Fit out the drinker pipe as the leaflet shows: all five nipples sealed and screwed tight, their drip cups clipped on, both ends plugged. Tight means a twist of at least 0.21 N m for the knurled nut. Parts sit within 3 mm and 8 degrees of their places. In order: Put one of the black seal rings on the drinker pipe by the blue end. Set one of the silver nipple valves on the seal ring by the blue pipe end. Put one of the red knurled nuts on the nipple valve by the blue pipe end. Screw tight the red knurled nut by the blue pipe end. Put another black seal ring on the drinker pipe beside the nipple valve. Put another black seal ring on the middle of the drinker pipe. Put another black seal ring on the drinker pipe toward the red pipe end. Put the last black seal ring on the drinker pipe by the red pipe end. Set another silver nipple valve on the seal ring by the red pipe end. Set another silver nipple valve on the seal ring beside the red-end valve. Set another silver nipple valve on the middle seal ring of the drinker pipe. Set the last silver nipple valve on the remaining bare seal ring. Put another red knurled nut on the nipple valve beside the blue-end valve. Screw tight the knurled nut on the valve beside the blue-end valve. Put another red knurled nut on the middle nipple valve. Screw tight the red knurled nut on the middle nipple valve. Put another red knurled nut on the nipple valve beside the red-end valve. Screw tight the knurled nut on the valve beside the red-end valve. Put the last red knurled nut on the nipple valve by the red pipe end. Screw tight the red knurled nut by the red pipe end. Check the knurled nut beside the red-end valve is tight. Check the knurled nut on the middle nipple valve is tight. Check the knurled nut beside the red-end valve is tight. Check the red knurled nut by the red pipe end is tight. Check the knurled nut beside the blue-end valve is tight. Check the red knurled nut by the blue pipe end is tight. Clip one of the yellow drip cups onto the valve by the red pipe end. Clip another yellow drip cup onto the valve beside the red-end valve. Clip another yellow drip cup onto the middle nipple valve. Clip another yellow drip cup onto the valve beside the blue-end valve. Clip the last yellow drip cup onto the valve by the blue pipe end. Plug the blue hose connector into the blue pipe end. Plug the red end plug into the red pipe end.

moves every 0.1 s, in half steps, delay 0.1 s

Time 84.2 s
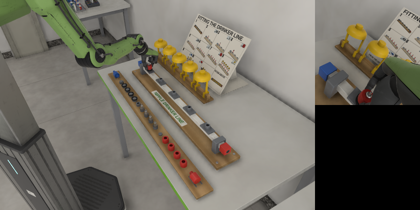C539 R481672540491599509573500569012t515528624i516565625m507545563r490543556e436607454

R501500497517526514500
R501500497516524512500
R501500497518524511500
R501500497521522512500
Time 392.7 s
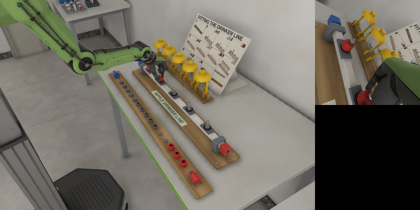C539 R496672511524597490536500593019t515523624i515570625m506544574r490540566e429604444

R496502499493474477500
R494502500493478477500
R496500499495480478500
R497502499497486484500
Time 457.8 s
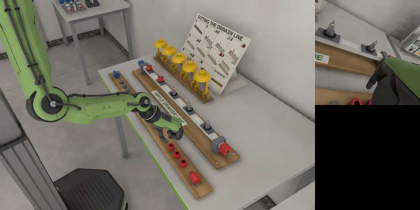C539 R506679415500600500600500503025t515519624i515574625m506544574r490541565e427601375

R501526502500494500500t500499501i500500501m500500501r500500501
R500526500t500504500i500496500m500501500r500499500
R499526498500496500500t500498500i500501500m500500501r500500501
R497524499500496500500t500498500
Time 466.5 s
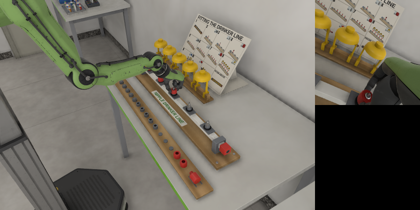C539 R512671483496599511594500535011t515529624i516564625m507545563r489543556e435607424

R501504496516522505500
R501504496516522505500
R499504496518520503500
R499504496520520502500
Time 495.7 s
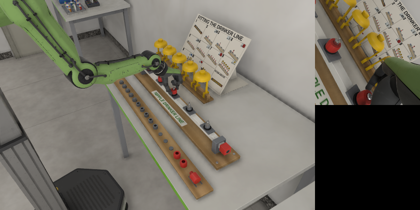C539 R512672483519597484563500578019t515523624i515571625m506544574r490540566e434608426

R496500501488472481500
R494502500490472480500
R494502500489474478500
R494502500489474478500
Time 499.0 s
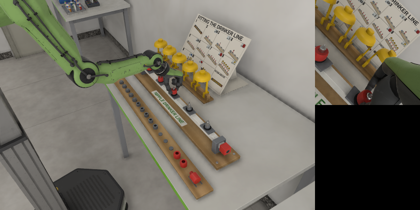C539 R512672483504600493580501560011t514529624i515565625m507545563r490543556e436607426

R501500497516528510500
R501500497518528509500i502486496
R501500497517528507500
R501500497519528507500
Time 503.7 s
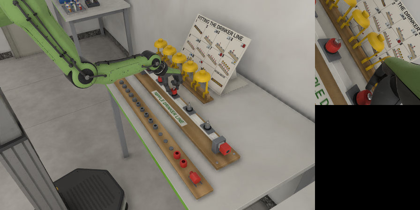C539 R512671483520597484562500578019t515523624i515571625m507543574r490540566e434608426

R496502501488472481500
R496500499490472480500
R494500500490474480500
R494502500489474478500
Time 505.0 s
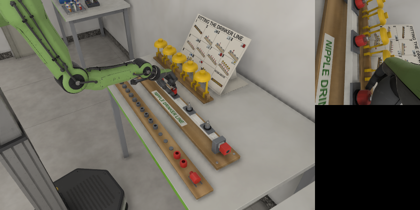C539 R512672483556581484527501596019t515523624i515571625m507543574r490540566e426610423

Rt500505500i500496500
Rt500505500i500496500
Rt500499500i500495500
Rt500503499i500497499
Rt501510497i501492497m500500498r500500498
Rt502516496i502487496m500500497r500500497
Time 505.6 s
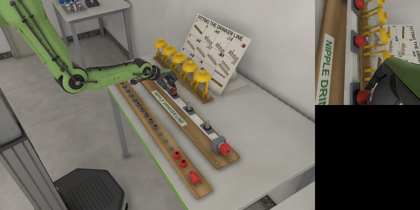C539 R512672483556582484527501596012t515528624i515567625m507543574r490540566e426610423

Rt502516495i502486496m500500497r500500497
R500498500502506508500m500500497r500500497
R503498501505514515500i502486496m500500497r500500497
R504498501508520519500t502514496m500500497r500500497
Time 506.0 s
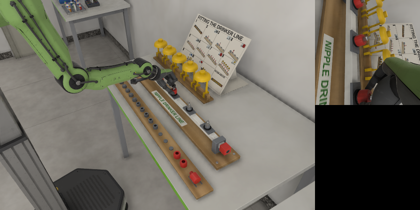C539 R512672483552583483530501595010t515530624i515566625m507543570r490540562e427610423

R504498501508522520500m500500497r500501497
R504498501509524522500
R504498501509526522500m500500497r500501497
R504498501510526520500
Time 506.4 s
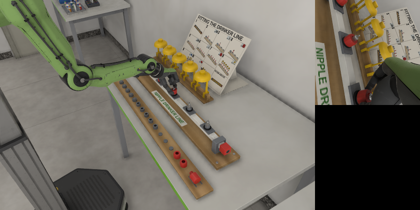C539 R512672483536591481545500589010t515529624i516566625m507543566r490541559e430609425

R504498501512526517500
R504498501512526517500m500501498r500501499
R504498499512526517500
R504498499513528515500
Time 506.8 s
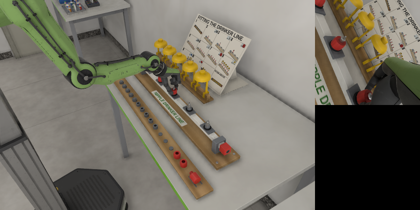C539 R512672483521596484561500579011t515529624i516566625m507544563r490542556e433608426

R504498499513528515500
R504498499513528515500
R502498499514528512500
R502498499516528512500
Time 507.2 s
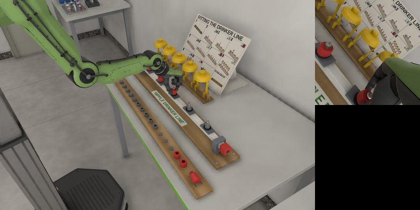C539 R512672483508599490575501566011t515529624i516566625m507545563r490543556e435607426

R502498499516528512500
R504498499516528510500
R504498499516528510500
R503498497518528509500
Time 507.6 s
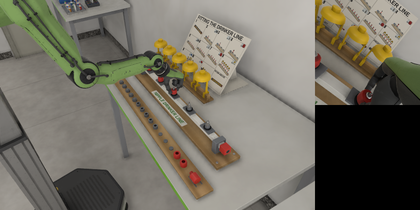C539 R512672483499600500587500550011t514529624i516565625m507545563r490543556e436607425

R501500497517528507500
R501500497519526507500
R501500497519528507500
R501500497521526506500
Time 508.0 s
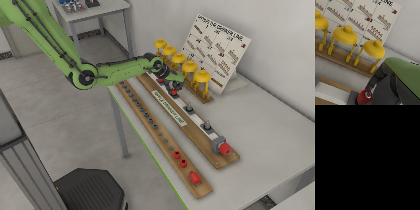C539 R512672483495599514595500532011t514529624i516565625m507545563r490543556e435607424

R501500497520526504500
R499500496522526504500t504516496m500501500
R499500496524526503500
R499500496524524503500
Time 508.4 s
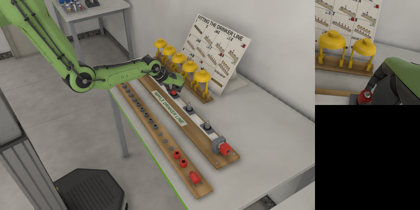C539 R512672482496595530599500514011t514529624i516565625m507545563r490543556e433608421

R499500496523522501500
R499500496521518500500
R499500498519514500500
hold
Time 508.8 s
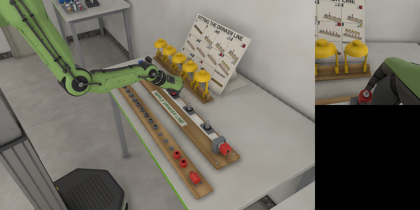C539 R512672482500589545600500499011t514529624i516565625m507545563r490543556e431609418

R500500500504504499500
hold
R500498500500500500500
hold
hold
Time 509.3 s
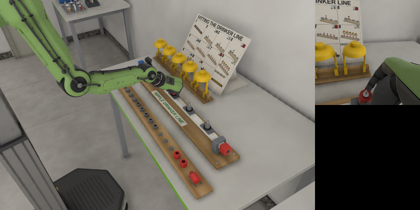C539 R512672482501588548600500497011t514529624i516565625m507545563r490543556e430609417

Rt504512497i501490498
Rt501504499i500497499
Rt500499500i500501500
Rt500498500i500502500
Rt500497500i500503500
Ri500503500
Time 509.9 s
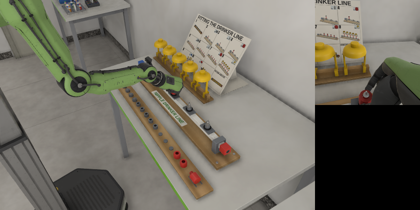C539 R512672483501588548600500497015t514526625i515567625m507545563r490543556e430609417

Ri500501500
Rt501497500m500499504r500499504
Ri500501500m500498507r500499505
R501500502490492501500m500498507r500499505
R501500504481486500500m499500506r500499505
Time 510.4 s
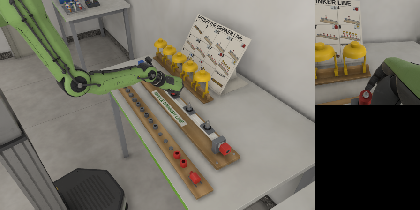C539 R512672482501588548600500497018t515523624i515569625m507544567r490542559e430609417

R502498506477480499500m499500504r500499505
R501500504474476498500
R502498506474474498500m500500502
R500498506476474497500
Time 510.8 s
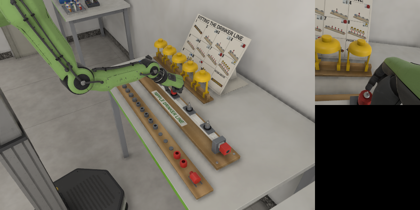C539 R512672482497594533599500510019t515523624i515571625m506543573r490540565e433609420

R500498506478474496500
R497500505477472494500
R499498504479472494500
R499498504479470492500
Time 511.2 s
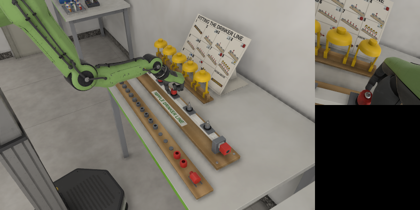C539 R512672483495599516596500529020t515523624i515571625m506543574r490540566e435608423

R499500504481470491500
R497500505482470491500
R497500503482472491500
R497500503482470491500
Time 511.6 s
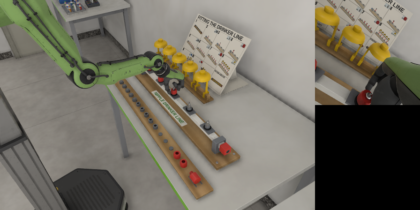C539 R512672483499600502588500548020t515523624i515571625m506543574r490541566e436607425

R497500503484470488500
R497500503486470488500
R497500503485470486500
R496500501485470486500
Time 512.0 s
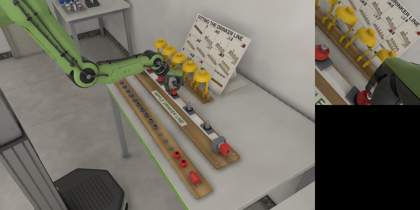C539 R512672483508599490576500565020t515523624i515571625m506543574r490541566e435607426

R496500501487472485500
R496500501487472485500
R496502501486472483500
R496502501488472481500
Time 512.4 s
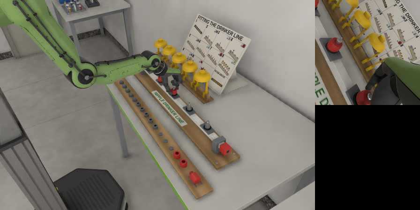C539 R512672483521596483561500580020t515523624i515571625m506543574r490540566e433608426

R494502502490472480500
R494502502490474480500
R494502500489474478500
R493502498490474476500
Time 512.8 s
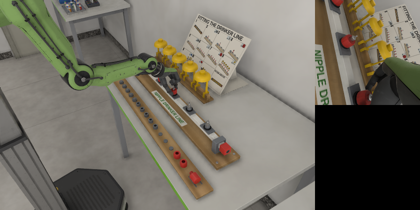C539 R512672483537591481544500590020t515523624i515571625m506543574r490540566e430609425

R494502500493478477500
R496502499494482481500
R498502501496490489500
hold
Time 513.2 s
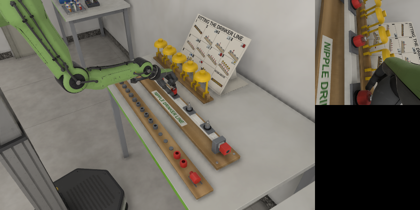C539 R511672483554583484529500596020t515523624i515571625m506543574r490540566e426610423

hold
hold
Rt500505500i499496500
hold
Rt500505500i500496500
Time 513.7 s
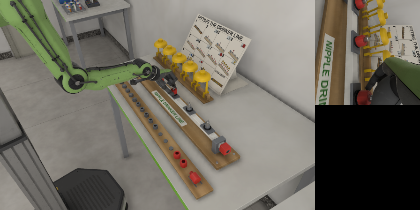C539 R512672483556581484527500596018t515524624i515570625m506543574r490540566e426610423

Rt500502500i500495500
Rt500499500i500498500
Rt501506499i501495499
Rt501513497i502490497m500500497r500500497
Rt501517495i502485495
R500500500501504504500i502486496m500500497r500500497
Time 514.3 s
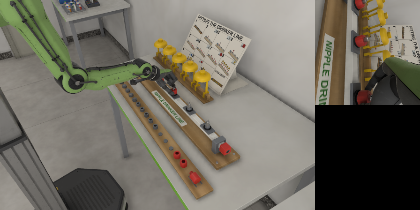C539 R512672483556581484527500596012t515528624i515566625m506543572r490541564e426610423

R502498499504510511500t501516496i502485496m500500497r500500497
R503498501505516517500m500500497
R503498501506520521500m500500497r500500497
R503498501509522522500
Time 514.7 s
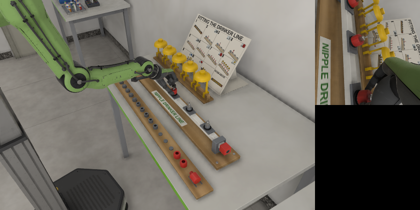C539 R512672483547586482535500594011t515529624i515566625m506543568r490541561e428610424

R504498501509524522500m500500497r500501497
R504498501510526520500
R504498499510526520500t504516495m500500497r500501498
R506498498512526517500
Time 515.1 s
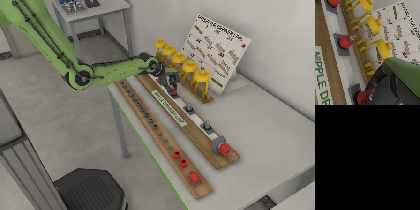C539 R512672483530594482551500586011t513529624i515565625m506543565r490542557e431608426

R506498498512526517500m500501498r500501499
R504498499513528515500
R504498499513528515500
R504498499513528515500
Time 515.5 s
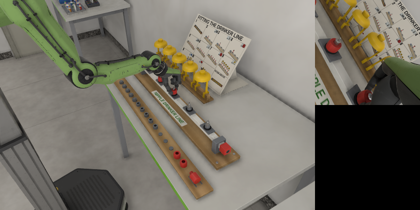C539 R512672483516598486566500575011t514529624i515565625m506544563r490543556e434608426

R506498498512528513500
R504498499514528512500
R503498497516528512500
R503500497516528510500
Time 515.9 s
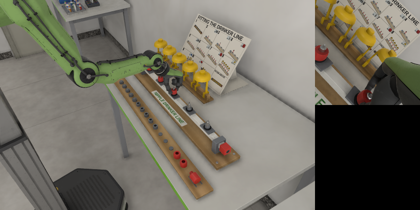C539 R512672483504600494580501560011t514529624i515565625m506544563r490543556e436607426

R503500497516528510500
R503500497518528509500
R501500497518528509500
R501500497517528507500
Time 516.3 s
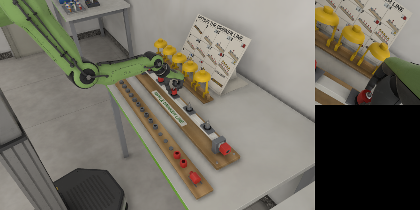C539 R512672483497600505590500543011t514529624i516565625m506544563r490543556e436607425

R501500497519526507500
R501500496521526506500
R501500496521526506500t505516496m500501500r500501499
R501500496520526504500
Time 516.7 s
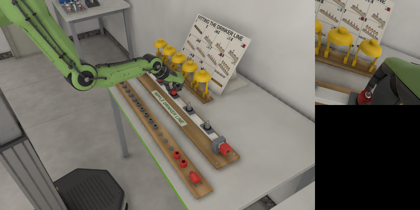C539 R512672483495598520597500525011t514529624i516565625m506544563r490543556e435608423

R501500496522526504500
R501500496524524503500
R499500496525524501500
R499500496523520501500
